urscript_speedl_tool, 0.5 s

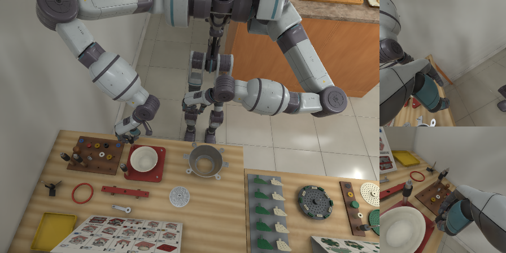R -257 981 491, 1 100 1, -100 1 -9, 17, tips 21 38 153, 34 77 155, 9 75 154. L 44 916 616, -3 100 1, 99 3 -13, 23, tips 21 -28 153, 22 -88 154, 9 -54 93. Base. Camera 1113, 3 87 50, 100 -3 0

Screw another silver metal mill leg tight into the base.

speedl(in_tool([0.000, 0.001, -0.003, 0.01, 0.00, -2.12]), a=5) # right
rq_move(206) # right
set_thumb([0.000, -0.009, 0.001]) # right
set_index([0.000, 0.006, 0.000]) # right
set_middle([0.000, 0.005, 0.000]) # right
speedl(in_tool([0.000, 0.000, 0.000, 0.00, 0.00, 0.00]), a=5) # left
rq_move(205) # left
set_thumb([0.000, 0.000, 0.000]) # left
set_index([0.000, 0.000, 0.000]) # left
set_middle([0.000, 0.000, 0.000]) # left
set_base([0.000, 0.000, 0.000])
